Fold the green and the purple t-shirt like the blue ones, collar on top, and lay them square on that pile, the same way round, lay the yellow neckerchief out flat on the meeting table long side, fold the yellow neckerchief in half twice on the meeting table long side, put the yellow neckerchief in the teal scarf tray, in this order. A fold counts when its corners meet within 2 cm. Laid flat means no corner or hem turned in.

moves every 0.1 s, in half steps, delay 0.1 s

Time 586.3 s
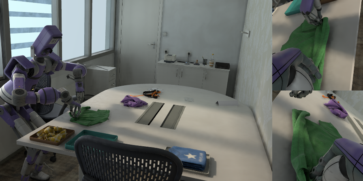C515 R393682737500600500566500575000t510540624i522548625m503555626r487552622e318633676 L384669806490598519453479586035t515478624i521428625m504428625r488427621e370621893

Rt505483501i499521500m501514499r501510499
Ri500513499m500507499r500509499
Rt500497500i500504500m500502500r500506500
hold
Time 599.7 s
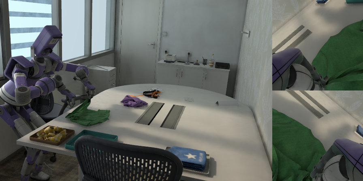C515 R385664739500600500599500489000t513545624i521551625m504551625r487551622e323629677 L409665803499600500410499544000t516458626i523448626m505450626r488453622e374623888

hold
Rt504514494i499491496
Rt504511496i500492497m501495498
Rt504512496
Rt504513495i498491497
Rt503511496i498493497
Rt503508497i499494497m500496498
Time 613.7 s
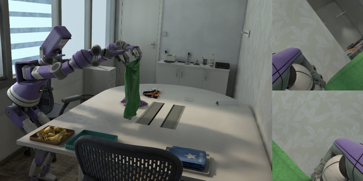C515 R487573712563577510576436511000t512539626i519548625m505550626r487547622e376591702 L506572775548577458443564551000t516458626i523449626m505450626r488453622e414590837

hold
hold
hold
hold
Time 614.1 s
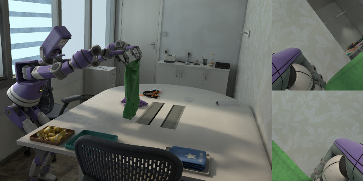C515 R487573712563577510576436511000t512539626i519548625m505550626r487547622e376591702 L506572775548577458443564551000t516458626i523449626m505450626r488453622e414590837

hold
hold
hold
hold
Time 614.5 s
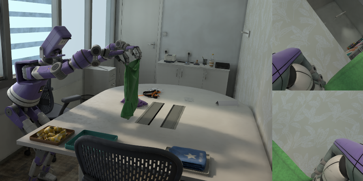C515 R487573712563577510576436511000t512539626i519548625m505550626r487547622e376591702 L506572775548577458443564551000t516458626i523449626m505450626r488453622e414590837

hold
hold
hold
hold
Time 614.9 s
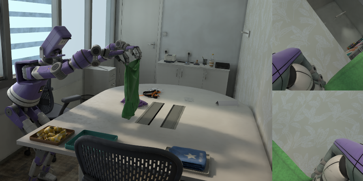C515 R487573712563577510576436511000t512539626i519548625m505550626r487547622e376591702 L506572775548577458443564551000t516458626i523449626m505450626r488453622e414590837

hold
hold
hold
hold
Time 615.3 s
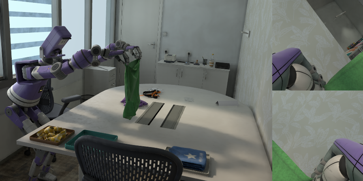C515 R487573712563577510576436511000t512539626i519548625m505550626r487547622e376591702 L506572775548577458443564551000t516458626i523449626m505450626r488453622e414590837

hold
hold
hold
hold
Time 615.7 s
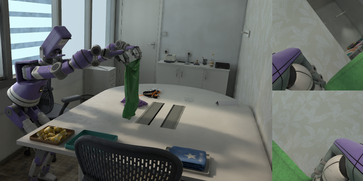C515 R487573712563577510576436511000t512539626i519548625m505550626r487547622e376591702 L506572775548577458443564551000t516458626i523449626m505450626r488453622e414590837

hold
hold
hold
hold
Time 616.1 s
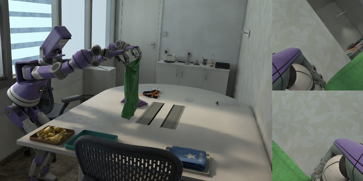C515 R487573712563577510576436511000t512539626i519548625m505550626r487547622e376591702 L506572775548577458443564551000t516458626i523449626m505450626r488453622e414590837

hold
hold
R500502500 L500504500
R493516503499500502500 L493518503502500504500
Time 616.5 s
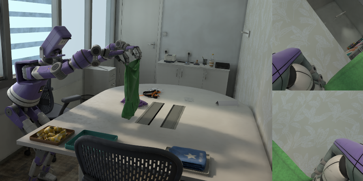C515 R487573712563577510576436511000t512539626i519548625m505550626r487547622e376591702 L506572775548577458443564551000t516458626i523449626m505450626r488453622e414590837

R487534505498500506500 L487536505504500505500
R478550507497500510500 L477552508507500507500e500530544
R470558511498498513500e478530462 L469560510507500510500e496534551
R461558509499498512500e473536459 L458562512507502510500
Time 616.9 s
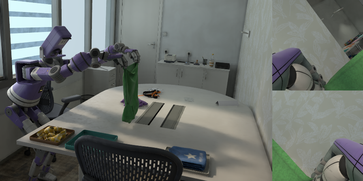C515 R484581713559580509579440512000t512539626i519548625m505550626r487547622e374596698 L502580776545580461440560553000t516458626i523449626m505450626r488453622e414594843

R456556510497496510500e472538460 L452558513507504507500
R451554514497496510500 L451554514507504507500
R447550516499496512500 L450550516506504509500
R442546516500496510500 L447548516506504509500
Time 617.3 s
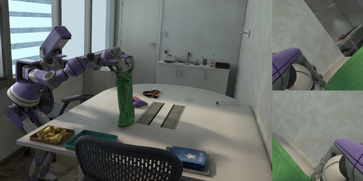C515 R473593716553584508583447514000t512539626i519548625m505550626r487547622e368604689 L491593779540584465438554557000t516458626i523449626m505450626r488453622e412603855

R438546518499496512500 L442550516506504509500
R440548516499496512500 L442550516506504509500
R444548514497496510500 L445548515507504507500
R445548515497496510500 L446548513509504509500
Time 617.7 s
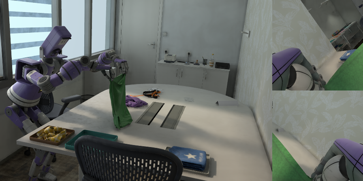C515 R462603719547588509586452516000t512540626i519548625m505550626r487547622e360610682 L480603783535588467436548560000t516458626i523449626m505450626r488453622e409609865

R444548517499496512500 L445548512509504509500
R446548518499496512500e468514480 L446548513507504510500
R445550520496496512500e468510480 L445548515507504510500
R448548517497496510500 L448546515507504507500
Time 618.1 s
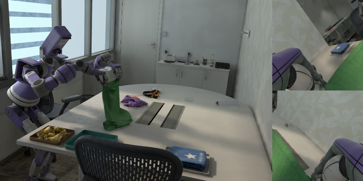C515 R448615724539592509590460520000t512540626i519548625m505550626r487547622e353615677 L466615786528592472435540565000t516458626i523449626m505450626r488453622e404613873

R448552517499496512500 L446546513507504507500e476504534
R446550513496496512500 L445546515509504509500
R446550513496496512500 L447548516509504509500
R448552515499496512500 L450548516509504509500
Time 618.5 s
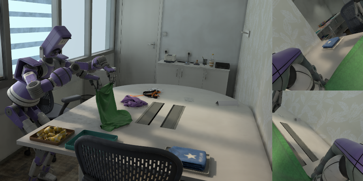C515 R435626727531595507592468523000t512540626i519548625m505550626r487547622e346618673 L454626790522595477435532569000t516458626i523449626m505450626r488453622e399614881

R449550513497496510500 L450548516509504509500
R449548513497494510500 L448550515509504509500
R450550516496494512500 L450550516509506509500
R451552517496494512500 L450556516509506509500
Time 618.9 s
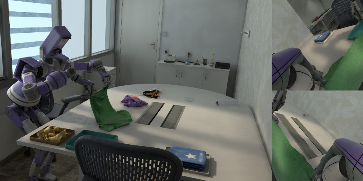C515 R424638730524597507593475527000t512540625i519548625m505550626r487547622e339621671 L442637794517597483436524573000t516458626i523449626m505450626r488453622e393616887

R453552518496494512500 L450558516509506509500
R452554515496494512500 L451556514509506509500
R450556516496494512500 L452554513509506509500
R450558516496492512500e477508494 L449556510509508509500
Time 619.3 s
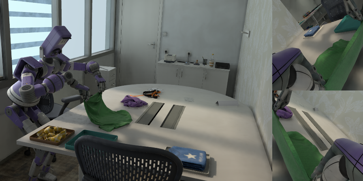C515 R413650734515599505594484531000t512540625i519548625m505550626r487547622e334624670 L431649797510599488438516577000t516458626i524449626m505450626r488453622e388617892

R452558515496492512500e481508496 L448556512510508507500
R452556515496494512500e482512497 L449554513510506507500
R450554516495494511500 L450554511509506509500
R450556516495492511500 L450554511509506509500
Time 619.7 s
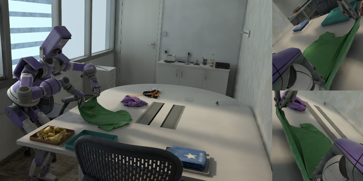C515 R402662738506600502593493536000t512540625i519548625m505550626r487547622e330626669 L420661800504600495441507581000t516458626i524449626m505450626r488453622e384619895

R452552515496494512500 L450552511510508507500
R451552514496494512500 L450552511510508507500
R451552514495494511500 L451554514511506508500e492504504
R460544511496494509500 L459544513508504506500
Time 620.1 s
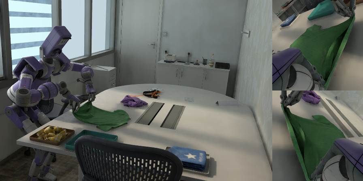C515 R390674741498600499591503541000t512540625i519548625m505550626r487547622e326630669 L408673803499600502445498584000t516458626i524449626m505450626r488453622e381621896

R470532508498494506500 L470530508507504505500
R482518504498498503500 L482516504
hold
hold
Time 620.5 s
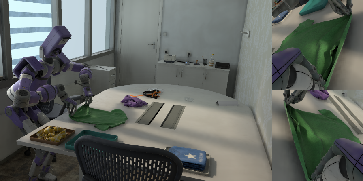C515 R385680743494600497590507543000t512540625i519548625m505550626r487547622e324633670 L403679805496600506447493585000t516458626i524449626m505450626r488453622e380622897

hold
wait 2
R499506502 L500506500
R496510502 L497512500
R493516503 L493516503
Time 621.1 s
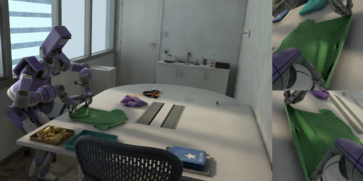C515 R384681743494600497590507543000t512540625i519548625m505550626r487547622e324633670 L403680805496600506447493585000t516458626i524449626m505450626r488453622e380622897

R490518503 L493520503
R492520501 L493520503
R490520500 L493520503
R493516500 L492518501
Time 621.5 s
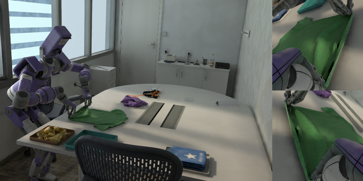C515 R383685743494600497590507543000t512540625i519548625m505550626r487547622e323635670 L401684805496600506447493585000t516458626i524449626m505450626r488453622e379623897

R494512501 L494514501
L497506500
hold
hold
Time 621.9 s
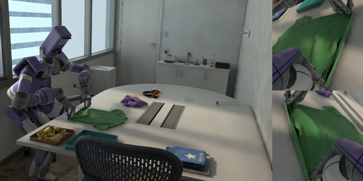C515 R382687743494600497590507543000t512540625i519548625m505550626r487547622e322636671 L400686805496600506447493585000t516458626i524449626m505450626r488453622e378624897

hold
L497500505t502476490i496515494m500507496r499498500
L494500513t500493496i497502498m499496498r499491501
L491498516t500513499i499487500m499484499r499481501
L491498513t500519499i499481499m500480500r499479501
L492498511t501520499i499485497m500484500r501487499
